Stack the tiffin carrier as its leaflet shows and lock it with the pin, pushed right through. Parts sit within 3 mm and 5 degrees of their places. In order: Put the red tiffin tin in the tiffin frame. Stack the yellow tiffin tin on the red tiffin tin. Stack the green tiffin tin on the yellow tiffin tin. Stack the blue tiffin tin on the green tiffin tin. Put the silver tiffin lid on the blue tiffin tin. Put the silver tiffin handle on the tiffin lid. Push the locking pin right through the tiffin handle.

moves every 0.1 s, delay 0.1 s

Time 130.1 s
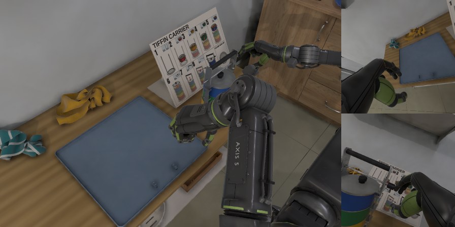C548 R569667465438577514442442558032t515523625i524570625m507571626r490541567l479539560e685668458 L512634350500600500592500460042t515482624i524425625m506425625r490460566l478461559e526618271

hold
hold
R507498506
R515497512
R524494514
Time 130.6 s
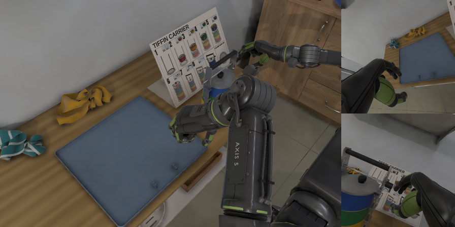C548 R572666467438577514442442558032t515523625i524570625m507571626r490541567l479539560e688668456 L512634350500600500592499460042t515482624i524425625m506425625r490460566l478461559e526618271

R530490514
R534486512
R534485510
R528487508
R518491506
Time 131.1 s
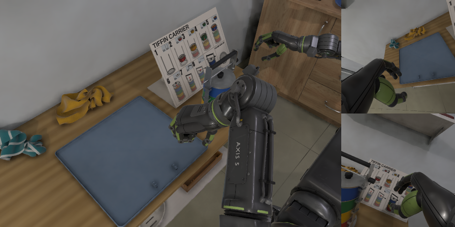C548 R589660473437577514442442558032t515523625i524570625m507571626r490541567l479539560e703667446 L512634350500600500592500460042t515482624i524425625m506425625r490460566l478461559e526618271

R508496503
hold
hold
hold
hold
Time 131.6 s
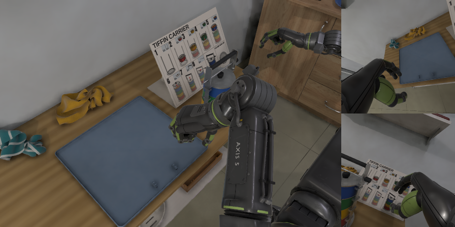C548 R591659474437577514442442558032t515523625i524570625m507571626r490541567l479539560e705667445 L512634350500600500592500460042t515482624i524425625m506425625r490460566l478461559e526618271

hold
hold
hold
hold
hold
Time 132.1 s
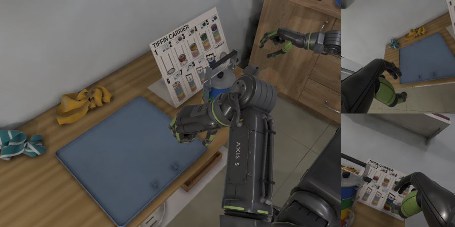C548 R591659474437577514442442558032t515523625i524570625m507571626r490541567l479539560e705667445 L512634350500600500592500460042t515482624i524425625m506425625r490460566l478461559e526618271

done
